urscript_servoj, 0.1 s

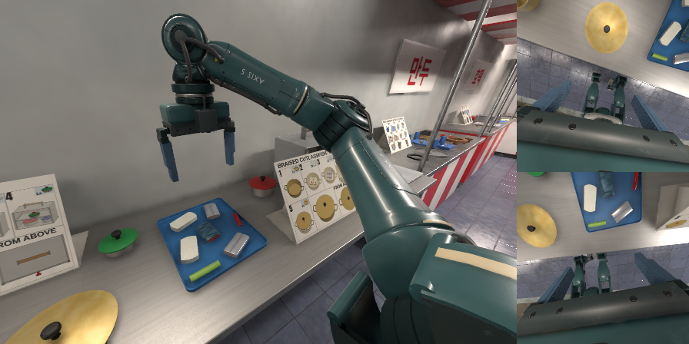R joints 115 40 -80 90 -69 115 -123, 438 -198 367, 0 0 -100, 0 -100 0, 110. L joints 119 30 -77 91 -62 115 -110, 399 123 398, 0 0 -100, 0 -100 0, 110. Torso joints 405. Base. Head -40 25. Camera 100 -59 516, 69 -58 -42, -64 -77 0
servoj([2.0149, 0.6956, -1.3992, 1.5708, -1.1986, 2.0098, -2.1520]) # right
rq_move(0) # right
servoj([2.0825, 0.5266, -1.3482, 1.5835, -1.0779, 2.0113, -1.9194]) # left
rq_move(0) # left
set_torso([0.405])
set_base([0.000, 0.000, 0.0000])
set_head([-0.6970, 0.4361])

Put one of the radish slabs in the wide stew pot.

servoj([2.0145, 0.6950, -1.3995, 1.5688, -1.1985, 2.0103, -2.1531]) # right
servoj([2.0822, 0.5256, -1.3486, 1.5817, -1.0780, 2.0120, -1.9202]) # left
set_base([0.053, -0.023, -0.0309])
